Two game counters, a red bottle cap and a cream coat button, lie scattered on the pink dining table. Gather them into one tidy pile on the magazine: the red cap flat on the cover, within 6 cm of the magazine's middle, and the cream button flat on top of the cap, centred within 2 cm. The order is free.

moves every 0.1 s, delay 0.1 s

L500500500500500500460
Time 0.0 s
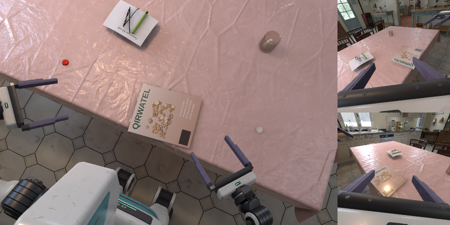C577 R534712272455536582589513543128e567715147 L406700311583544533536502407128e337723236

L502506504499498501460
L504515510497494501460
L506525517495489502500
L507533523494485503460
L505536528493482504460
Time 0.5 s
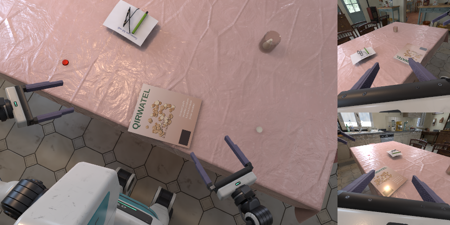C577 R534712272455536582589513543128e567715147 L409710318576549542549498413082e337723234

L501537530493482504472
L496535532493482504500
L492533535493482504500
L487530536493482504500
L482527537493482504500
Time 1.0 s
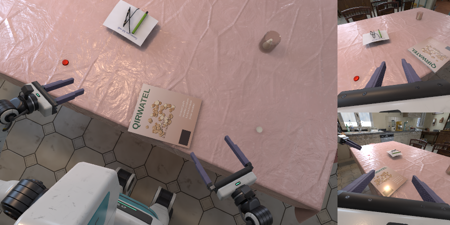C577 R534712272456536582589513543128e567715147 L407729336555562556575492435054e334718240

L478524537493482504500
L475521537493482504500
L472518536493481504500
L471516536493481504500
L470516536493482504500e498474531
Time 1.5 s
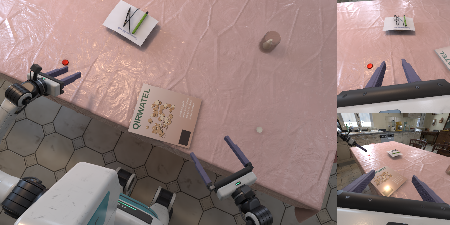C577 R534712272456536582589513543128e567715147 L394741356530573561593491465054e333710255

L469516536493482504500e501474532
L468517535493482504500e509487532
L468519534493482504500e519505532
L472524532493482503500
L476528530493482503500
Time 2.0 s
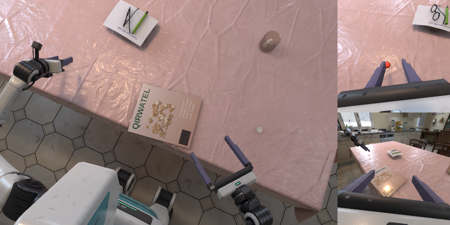C577 R534712272456536582589513543128e567715147 L379752375505583556600495498054e341707272

L483528522494484504500
L491523513496488503500
L496515506498493502500
hold
hold
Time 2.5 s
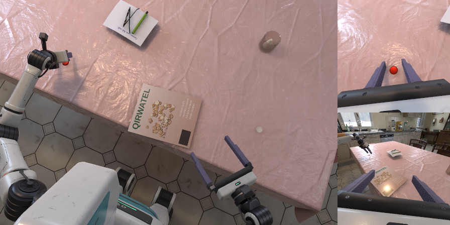C577 R534712272456536582589513543128e567715147 L374762382492587549599500516054e351713280

hold
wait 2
L499500501
hold
hold
L500500500
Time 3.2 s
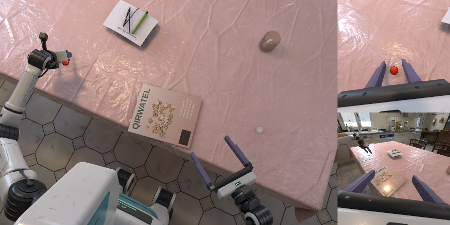C577 R534712272455536582589513543128e567715147 L374762382492586550599500516054e351713280

L500501499
L499503497
L499504496
L499504496
L500504496
L500504497
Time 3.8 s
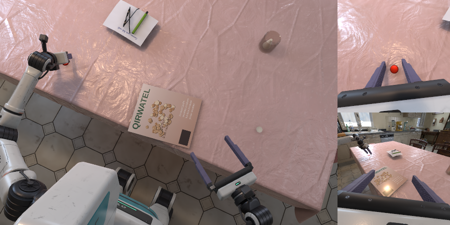C577 R534712272455536582589513543128e567715147 L373764381492586550599500516054e350713278

L500504497
L500504496
L500504497
L500504499
L500504500
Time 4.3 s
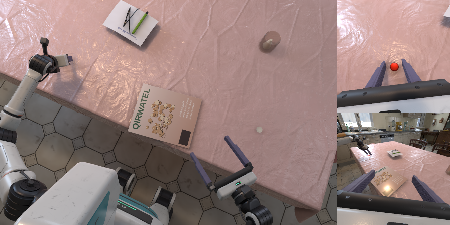C577 R534712272455536582589513543128e567715147 L373766379492586550599500516054e349713277

L500504500
L500504500
L500504500
L500505500
L500501500
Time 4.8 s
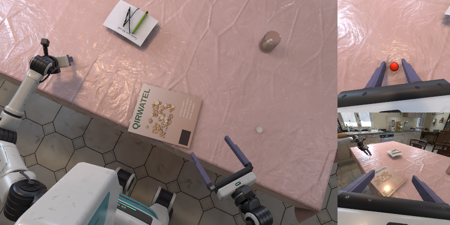C577 R534712272455536582589513543128e567715147 L373767379492586550599500516054e349714277

hold
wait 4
L500501500500500500473
hold
hold
hold
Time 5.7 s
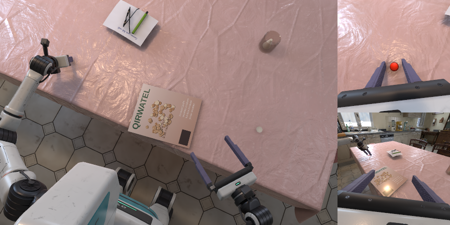C577 R534712272455536582589513543128e567715147 L373767379492586550599500516047e349714277

hold
hold
L499500499
L501495492
L504488484
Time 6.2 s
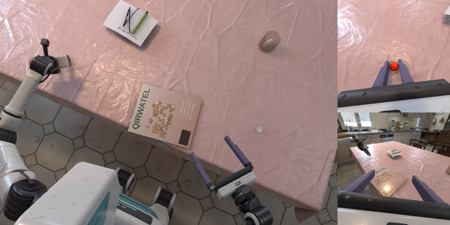C577 R534712272455536582589513543128e567715147 L373767378492586550599500516031e348713276

L511477475
L519471469
L529473471499502500500
L539479477499506500500
L546487480499509500500
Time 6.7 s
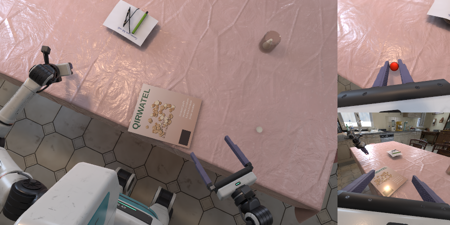C577 R534712272455536582589513543128e567715147 L386754363494586550599500512031e342709273

L549492480499511499500
L550496480499512499500
L550498481500512500500
L550499481500513500500
L549499480500513500500
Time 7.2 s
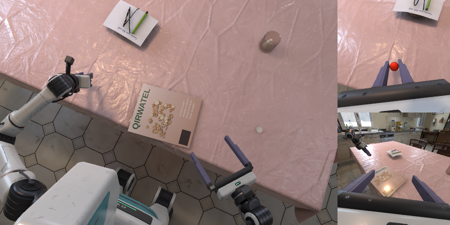C577 R534712272455536582589513543128e567715147 L413751351505586550599501490031e350714277

L549499480499512499500
L550500480499512499500
L550500480500512500500
L549500480500512500500
L549500480500513499500
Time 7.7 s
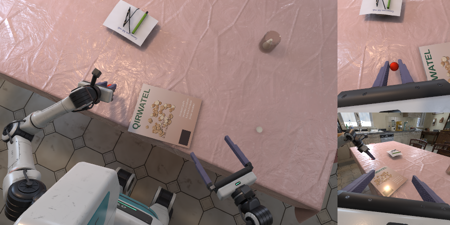C577 R534712272456536582589513543128e567715147 L440751339516587547595501467031e364721283

L549500480500513499500
L550500480500512500500
L549501479499512500500e530500514
L549501479500512499500e529499512
L549502480500512499500
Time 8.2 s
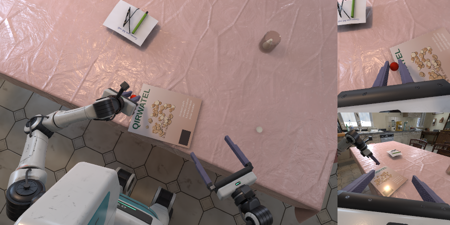C577 R534712272456536582589513543128e567715147 L467751327526587542584500446031e381724289

L549504480500513500500
L548507480500513500500
L546513480499512499500
L543518481500512499500
L529520487500509499500
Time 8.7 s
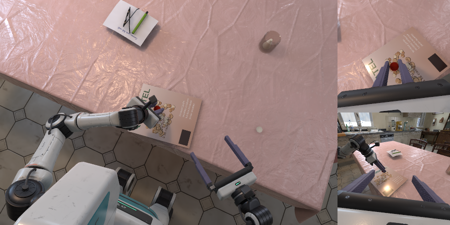C577 R534712272456536582589513543128e567715147 L492757316535587535569501428031e399726290

L515520493500506499500
L505516497500504499500
L501511499
L499507500
L500504500
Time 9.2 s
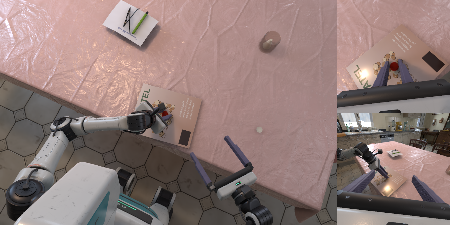C577 R534712272455536582589513543128e567715147 L496765313538587532565500424031e399729288

L500502500
hold
hold
R511507504497503499460 L500501500500500501523
R523514509494507498460
R535521513491510498460
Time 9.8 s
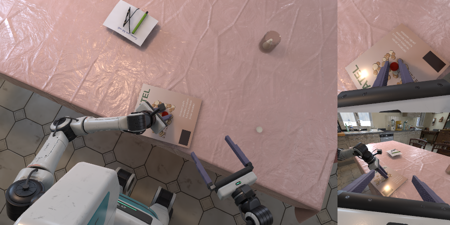C577 R537714273458539582591513540128e569713147 L496765313538587533565500424031e399729288

R543526516488513497500
R546528518487514497460
R547527518488514497460
R548528517488515496474e513486522
R548528517487515496500e508504528 L500499500
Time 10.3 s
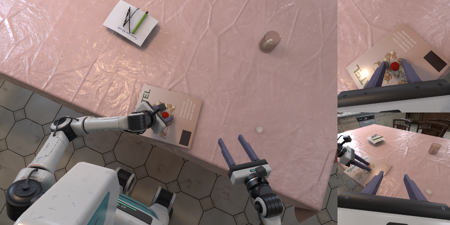C577 R561729281480559579598515514054e578701156 L496765313538587532565500424054e399729288

R547528517487514496500e503517534 L500489500
R546529517487514496500 L499475500
R545530516487515497500 L491463500
R543533516488515497500 L482458500
R539537515488514496500 L469466500
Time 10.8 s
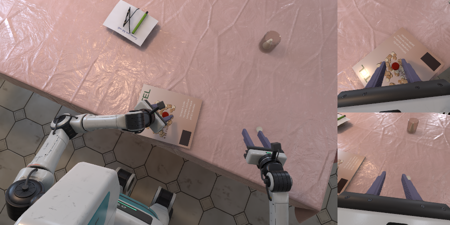C577 R587745290503577564598510484054e579710176 L493753313538587533565500424054e398724292

R534540513488513496500 L458476499
R523535509490511497500 L451484499
R512526505493508497500 L449488499e454495492
R504514502 L449489498
R500504501499501499500 L449489498
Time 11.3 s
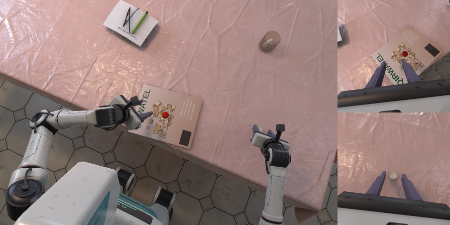C577 R600762294518586547593500464054e576715189 L469741313538587533565500424054e376720291

L449489499
L449490499
L449490499499499500500
L450490499
L458491499
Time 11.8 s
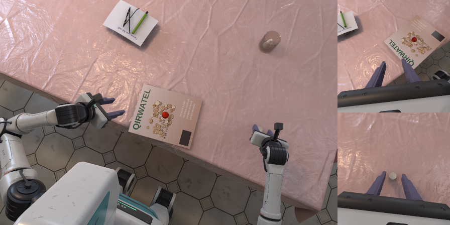C577 R600763294518587547593500464054e576715190 L441735314538587533565500424054e345705278

L468493499e465460473
L483496499
hold
L499500501
hold
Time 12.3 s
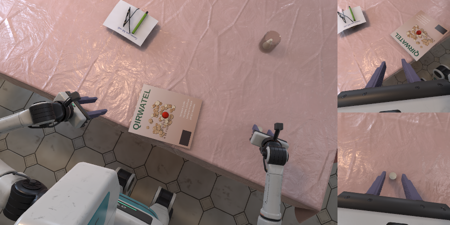C577 R600763294518587547593500464054e576715190 L430733313538587532565500424054e335694271

hold
hold
hold
L501500500
hold
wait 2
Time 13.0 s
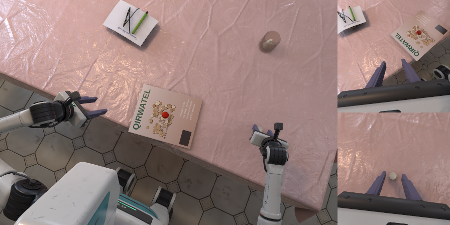C577 R600763294518587547593500464054e576715190 L430733314538587532565500424054e335694271

R500501501
R501503502
R501504503
R501504504
R501503504
R501503504
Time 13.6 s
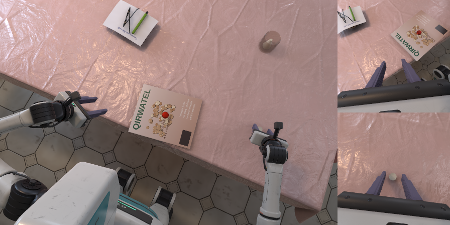C577 R601764296518587547593500464054e575716191 L430733314538587532565500424054e335694271

R501504504
R501504504
R500504503
R500503501
R500503500
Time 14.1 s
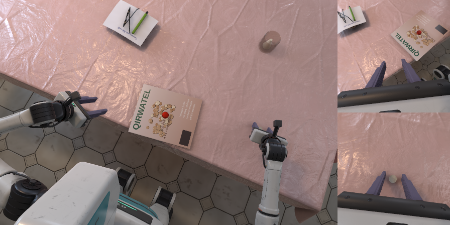C577 R601766298518587547593500464054e574717193 L430733314538587532565500424054e335694271

R500504500
R500504500
R500504500
R500505500
R500500500
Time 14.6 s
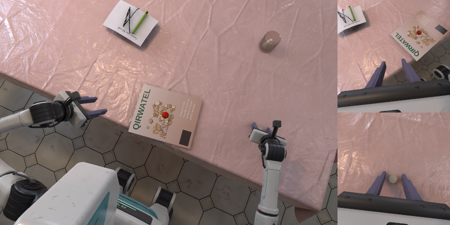C577 R601767298518586547593500464054e574717193 L430733313538587532565500424054e335694271

hold
hold
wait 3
R500500500500500500470
hold
hold
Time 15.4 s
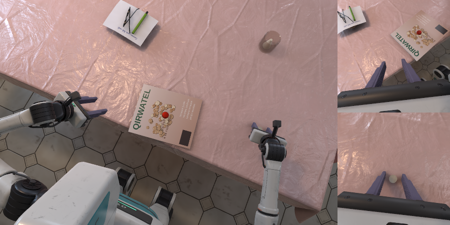C577 R601767298518587547593500464052e574717193 L430733314538587532565500424054e335694271

hold
hold
R500492500
R499481500
R490469501500497500500
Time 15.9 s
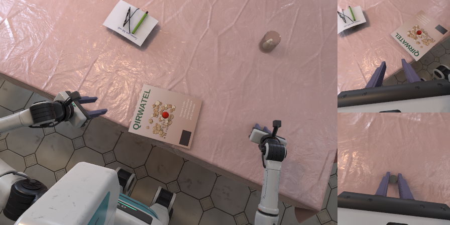C577 R601765298518587547593500464027e575716193 L430733314538587532565500424054e335694271

R478462502500494500500
R464470503500492500500
R452486504500491500500
R446496505500491501500
R445499505500491501500
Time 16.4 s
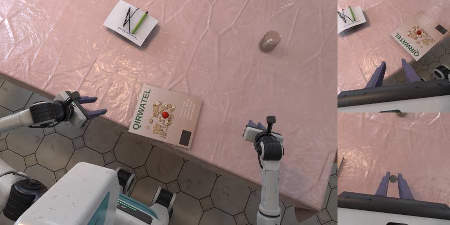C577 R586752299513586549597500475027e576714194 L430733314538587532565500424054e335695271

R445500505499491500500
R444501505499491500500
R444500505500491501500
R445500504500491501500
R445500504500491500500
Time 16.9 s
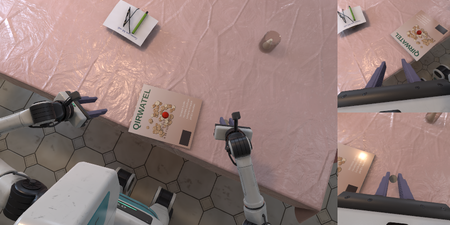C577 R553751303504587550600500493027e570719203 L430733314538587532566500424054e335695271

R445500505500491500500
R445500505500491501500e481510522
R445500504500491501500e479510522
R444501504500491501500
R445500505500491500500
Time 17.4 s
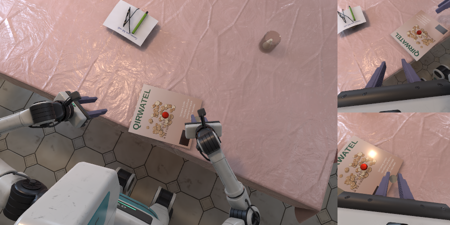C577 R522751306495587550599500510027e560723216 L430733314538587532566500424054e335694271

R446504504500491500500
R448509504500491501500
R460515503500493501500
R476517501500495500500
R489512500
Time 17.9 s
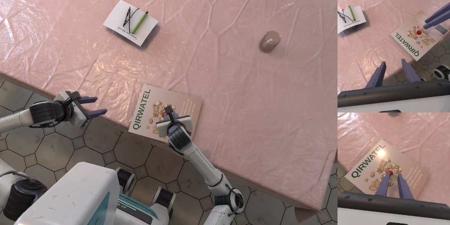C577 R496756309487587548597500525027e550727224 L430733314538587532566500424054e335694271

R496505500
hold
hold
R500503505
R499506510
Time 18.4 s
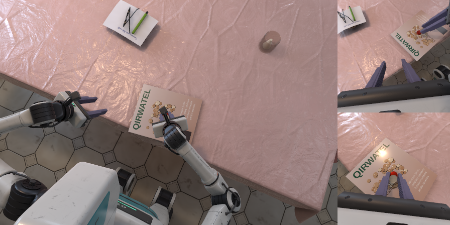C577 R494759310487587548597500526027e549727224 L430733314538587532566500424054e335694271

R498509511
R498510508
R499509504
R500506501
hold
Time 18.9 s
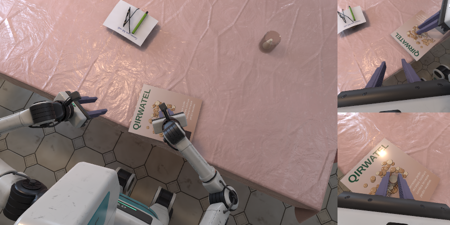C577 R494763314487587548597500526027e547728225 L430733314538587532565500424054e335694271

hold
hold
R500500500500500500527
hold
hold
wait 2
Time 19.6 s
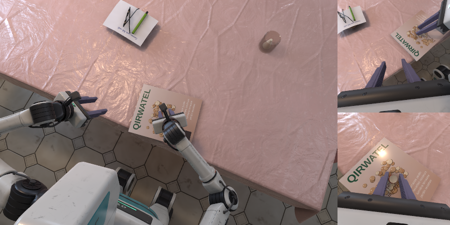C577 R494764314487587548597500526054e547728225 L430733314538587532565500424054e335694271

hold
R500494500
R500484499
R500473495
R502464487
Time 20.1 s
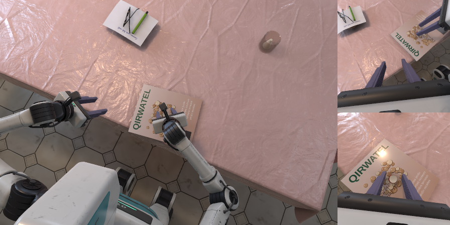C577 R494759313487587548597500526054e548726227 L430733314538587532565500424054e335694271

R503461480
R503462475e507493502
R504467475e509491501
R504474478e513485502
R502483485e512485502
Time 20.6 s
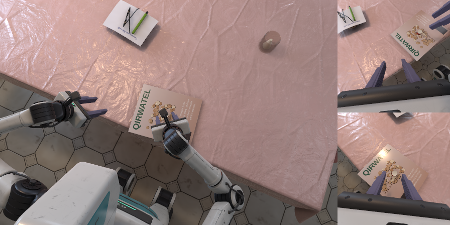C577 R495739302487586549597500526054e554720228 L430733314538587532565500424054e335694271

hold
R500499499
hold
hold
hold
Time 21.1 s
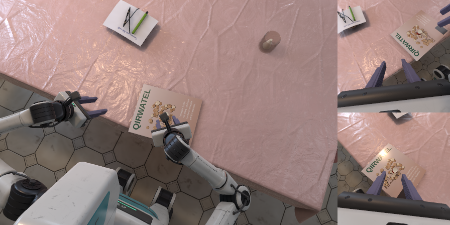C577 R496736299487587548597500526054e555718228 L430733314538587532565500424054e335694271

hold
hold
hold
hold
hold
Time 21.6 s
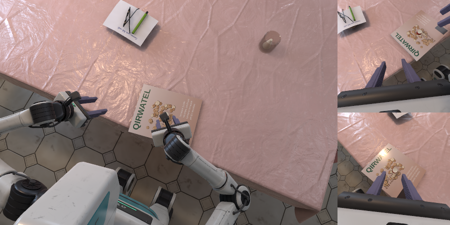C577 R496736299487587548597500526054e555718228 L430733314538587532565500424054e335694271

hold
hold
hold
hold
hold
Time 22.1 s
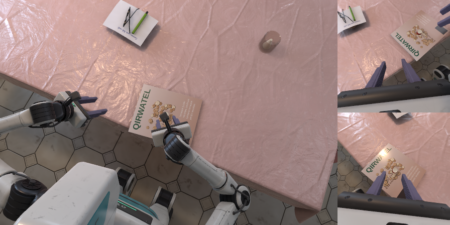C577 R496736299487587548597500526054e555718228 L430733314538587532565500424054e335694271

done
